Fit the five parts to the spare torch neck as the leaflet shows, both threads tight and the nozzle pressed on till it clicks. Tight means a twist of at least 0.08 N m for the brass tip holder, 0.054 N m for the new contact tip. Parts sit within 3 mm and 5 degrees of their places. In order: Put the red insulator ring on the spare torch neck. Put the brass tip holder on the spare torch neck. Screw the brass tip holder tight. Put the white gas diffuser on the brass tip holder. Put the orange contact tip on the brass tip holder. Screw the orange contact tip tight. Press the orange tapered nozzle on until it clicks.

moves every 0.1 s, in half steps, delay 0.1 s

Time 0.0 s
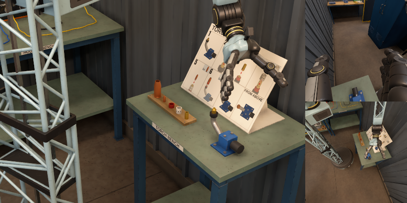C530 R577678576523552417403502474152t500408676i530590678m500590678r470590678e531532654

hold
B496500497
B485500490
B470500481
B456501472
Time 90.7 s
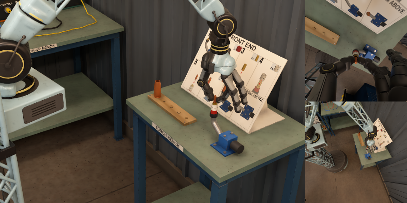C530 R556713620500600501582500442005t500484676i530595676m500512677r470595676e474562604

R496498499500602500500
R496500499500602502500t500509496m500487494
R496500499500604502500
R496500499500604500500
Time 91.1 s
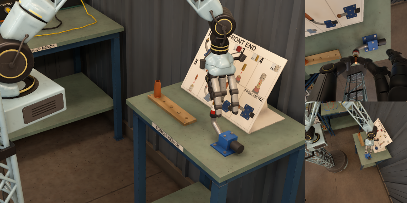C530 R556713619500600501520500402005t500484676i530595676m500512677r470595676e471564614

R496500501498602500500e490510544
R496500501498602500500
R496500501500602502500
R496500501500602502500t500507497m500491496
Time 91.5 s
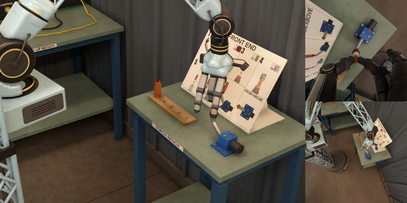C530 R555713619500600500447500415005t500484676i530595676m500512677r470595676e469566623

R496500503500600500500t500502499m500498499
R496498503500596500500t500499500m500501500
R498500502500562500500
R500500500500524500500m500501500
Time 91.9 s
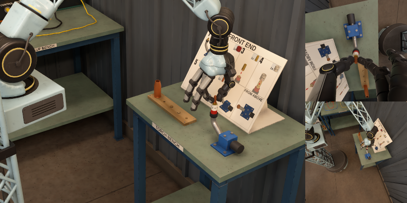C530 R555713619500600501404500472007t500483676i530595676m500513678r470595676e467569633

Rt500499500m500501500
R498500500t500497500m500503500
hold
Rm500502500
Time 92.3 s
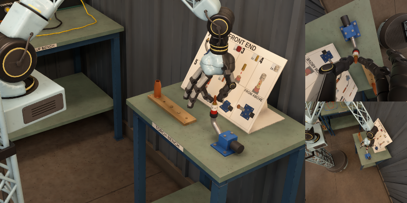C530 R555713619500600501401500483010t500481676i530595676m500515678r470595676e467570635

R500500500500494500500i500512494m500501500r500512494
R500500500500482500500i500517491m500501500r500517491
R500500500500458500500i500517490r500520488
R500498498498428500500i500516489m500501500r500516489
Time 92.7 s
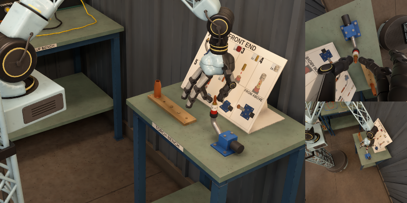C530 R555713619500600500403500477014t500479676i530604671m500517678r470604672e467570634

R502498498500408500500i500513490r500513490
R502500498500400500500i500510492r500509493
R500500498500398500500
R500498500500398500500i500503498r500502498
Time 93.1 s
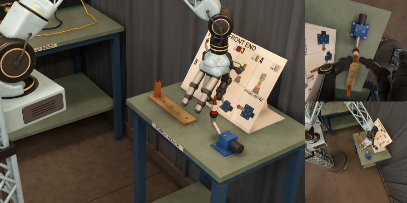C530 R555713619500600500433500426015t500479676i530621659m500518678r470622659e469567626

R500498500500398500500
R500500500500400500500
R500500500502400500500r500501499e513488445
R500500500502400500500
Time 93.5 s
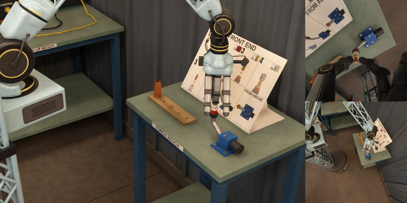C530 R555713619500600500502500400015t500479676i530625657m500518678r470624658e470564617

R502500498500398500500
R500500500500398500500
R500498502500400500500
R500498500500400500500
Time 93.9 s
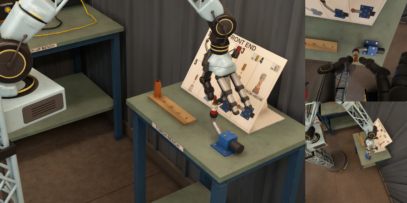C530 R555713619500600500569500428015t500479676i530624657m500518678r470624657e473563607

R500500500500398500500
R500500500500396500500
R500500500500396500500e513502445
R500500500500398502500
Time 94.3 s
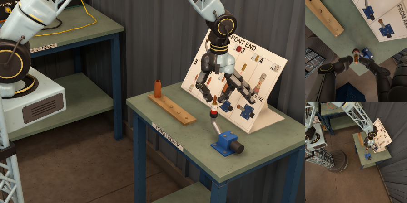C530 R555713619500600500600500494015t500479676i530624657m500518678r470624657e475562598

R500500498500400502500
R500500500500400500500
R498500500500398500500
R500500500500398502500
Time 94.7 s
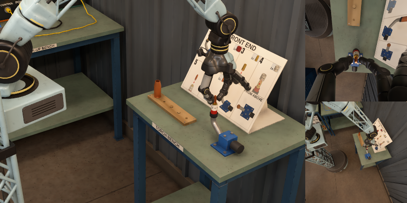C530 R555713619500600500577500564015t500479676i530624657m500518678r470624657e478563587

R500500500500400502500
R500500500500400500500
R498500500500400500500
R500500500500400500500e515518445
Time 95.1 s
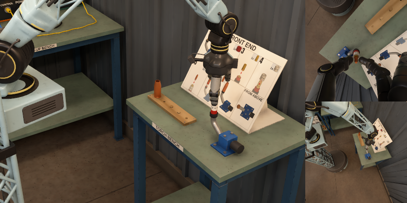C530 R555713620500600500513500599015t500479676i530624657m500518678r470624657e480565578

R500502500500400500500
R500500498500398500500
R498500500500398502500
R500500500500400502500
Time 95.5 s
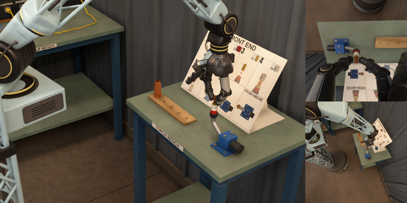C530 R555713619500600500443500582015t500479676i530624657m500518678r470624657e483569567

R502502498500404500500
R500502500500404500500
R498500500500404500500
R500500500500404500500t500503500m500498500e512532451
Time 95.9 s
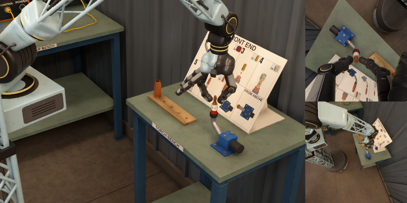C530 R555713619500600500403500524015t500479676i530624657m500518678r470624657e485574558

R500500498500406500500t500505500m500496500
R500500500500410502500t500505500
R500500502500430500500t500504500m500496500
R500502500500456500500t500504498m500495498r500499501
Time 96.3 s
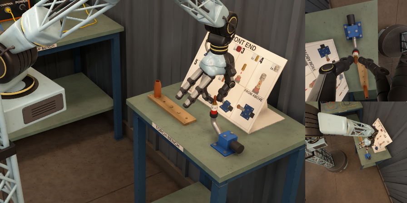C530 R555712619500600500410500456009t500482676i530624657m500515678r470624657e488580549

R498500500500490500500t500508496i500496503m500488494r500493506
R498500500500520500500t500512494i500491507m500483492
R498500500500554500500t500513494r500492506
R498498500500580500500t500514494i500492506m500480491r500492506
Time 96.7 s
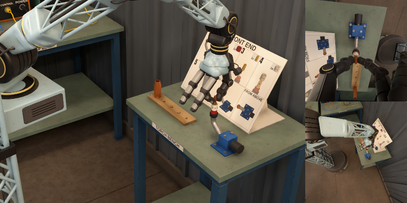C530 R555713619500600500416500445005t500484675i530620661m500512676r470620661e488581548

R498498500500592500500t500515493i500492506m500479490r500492506
R500498502500596500500t500516493i500492505m500478490r500492505e490472536
R500498502500596500500i500492505r500492505
R500498500500596500500i500492505r500492505
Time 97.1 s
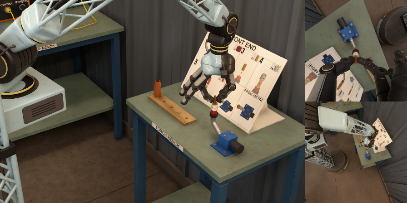C530 R555713619500600500400500505004t500484675i530610668m500512676r470610668e486576555

R500498502500598498500t500515494i500492505m500479490r500492505
R500498502500598498500t500514494i500492505r500492504
R500498502500598500500
R500498500500598500500i500497501m500480491r500496502
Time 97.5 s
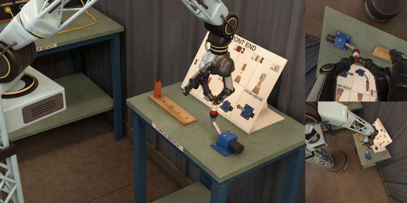C530 R555713619500600500428500569004t500485675i530601674m500512677r470600674e484570565

R502498500500598500500i500499500r500496501e487484543
R502498500500600500500
R502498500500602500500t500513494i500498501m500481491r500498501
R502498500498602498500
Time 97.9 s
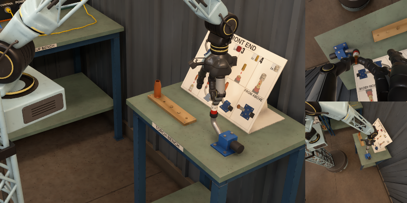C530 R555713620500600501492499600004t500485675i530598675m500513677r470594676e481567574

R502498500498602500500
R502498500500604500500i500498500
R502498498500604500500m500481492e489490541
R502498498500602498500
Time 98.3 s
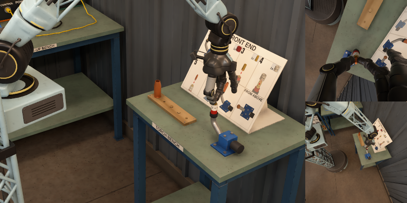C530 R555713620500600500562500578004t500485675i530595676m500512677r470595676e478564585

R502498498500602500500
R500498498500604500500
R500498498500604500500
R499498496498602500500
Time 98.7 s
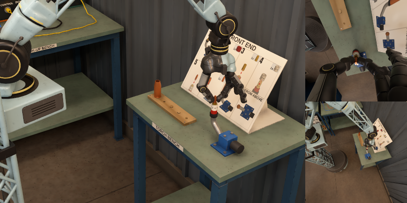C530 R555713620500600501599500514004t500485675i530594676m500512677r470594676e476563594

R499498496498602500500t500512495m500483492
R499498496500604500500
R497498496500604500500e488500539
R498498498500602500500
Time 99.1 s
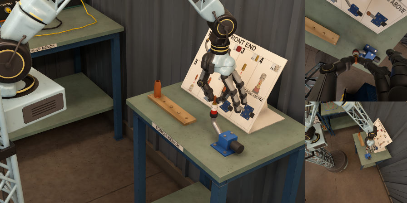C530 R556713620500600500582500442004t500484675i530594676m500512677r470594677e474563604

R498498498500602500500
R496498499500604500500
R496498499500604502500
R496498499500602502500t500512495m500484493
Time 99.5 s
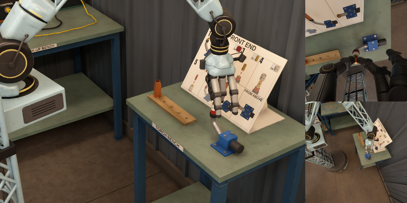C530 R556713619501600501520500402004t500484675i530594676m500512677r470594677e472563613

R496498501498602500500
R496498501498602500500
R496498501500602500500
R496498501500602502500t500508497m500489496
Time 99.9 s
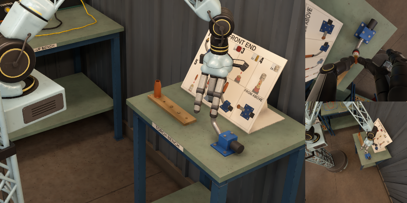C530 R555713619500600500447500415005t500484675i530594676m500512677r470594677e469566624

R496498501500602500500t500502499m500497499
R496498503500596500500t500499500m500501500e491516540
R498498502500562500500
R500500500500524500500m500501500
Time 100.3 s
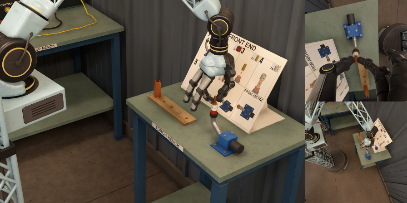C530 R555713619500600500404500473007t500483676i530594676m500513677r470594677e467569633

Rt500500499m500501500
Rt500497500i500502499m500502500r500502499
hold
R498500500500494500500t500498500
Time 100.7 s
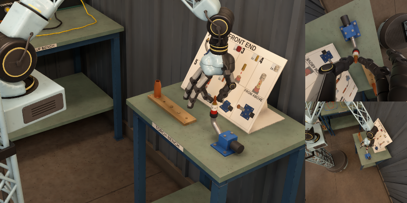C530 R555713619500600500401500483011t500481676i530595676m500515678r470595676e467570635

R500500500500480500500i500512494m500502500r500513493
R500500500500458500500i500516491r500519489
R502500498500428500500i500521487m500502500r500519488
R500498498500406500500i500517488r500515489
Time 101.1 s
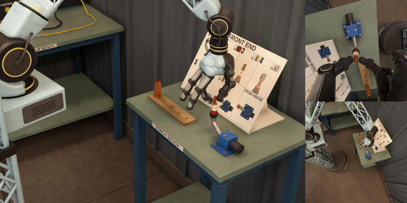C530 R555713619500600500407500462014t500480676i530608669m500517678r470610668e467569633

R500498498500398500500i500512491r500511492
R500500500500398500500i500507495r500508494
R502500500500398500500i500504497
R500500500500398500500
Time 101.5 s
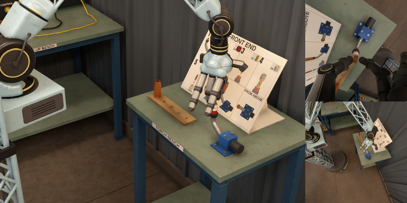C530 R555713619500600500457500410015t500480676i530624658m500518678r470624658e469566623

R500498500500398500500
R500498500500398500500
R500498500500398500500e511490445
R500500500500398500500
